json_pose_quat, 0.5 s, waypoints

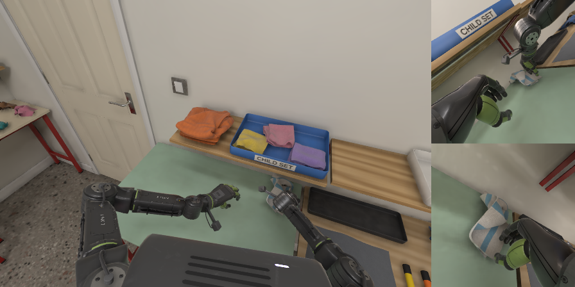R 650 -87 41, 5 -2 -100, 96 -29 5, 29, tips 15 25 125, 21 69 125, 4 69 125, -13 70 122, -28 72 109. L 519 127 143, 41 -23 -88, -76 44 -47, 30, tips 15 -24 124, 21 -69 125, 4 -69 125, -12 -70 122, -28 -72 109. Base. Camera 29 4 923, 69 28 -67, 38 -93 0
{"right": {"position": [0.650, -0.087, 0.041], "rotation": [0.023, 0.802, 0.596, 0.015], "gripper": 0.029, "thumb": [0.015, 0.025, 0.125], "index": [0.021, 0.069, 0.125], "middle": [0.004, 0.069, 0.125], "ring": [-0.013, 0.070, 0.122], "little": [-0.028, 0.072, 0.109]}, "left": {"position": [0.519, 0.127, 0.143], "rotation": [0.125, -0.485, 0.840, -0.207], "gripper": 0.030, "thumb": [0.015, -0.024, 0.124], "index": [0.021, -0.069, 0.125], "middle": [0.004, -0.069, 0.125], "ring": [-0.012, -0.070, 0.122], "little": [-0.028, -0.072, 0.109]}, "base": [0.000, 0.000, 0.000]}

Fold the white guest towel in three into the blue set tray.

{"right": {"position": [0.650, -0.087, 0.026], "middle": [0.004, 0.070, 0.125]}, "left": {"position": [0.520, 0.127, 0.143], "thumb": [0.015, -0.024, 0.125]}}
